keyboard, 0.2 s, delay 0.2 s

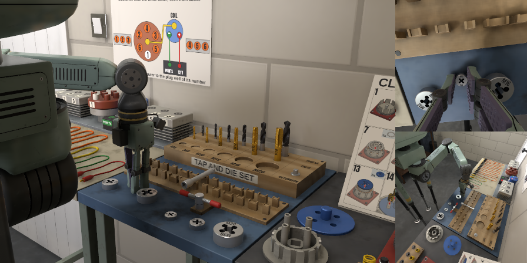R -140 395 865, 0 100 0, 70 0 -71, 18. Base. Camera 416, 0 30 95, 100 -1 0

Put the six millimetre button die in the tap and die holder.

> d3 r28 w6 q1 x9
